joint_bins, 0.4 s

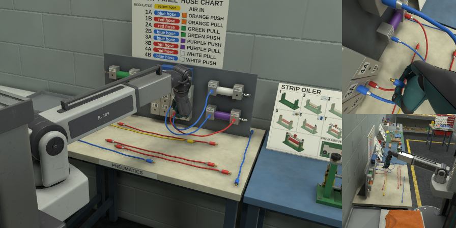R joints 11 96 160 10 -83 82, 748 -68 113, 23 69 -68, 13 -72 -68, 0, tips 18 37 104, 19 58 104, 7 33 70, -8 29 65, -17 31 57. Torso joints 574. Base. Camera -561 -793 719, 80 46 -38, 51 -86 4

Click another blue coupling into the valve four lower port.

129 112 163 148 137 132 0 128 128 128 128 128 128 128 128 128 128 128 128 128 128 128 128 128 128 128
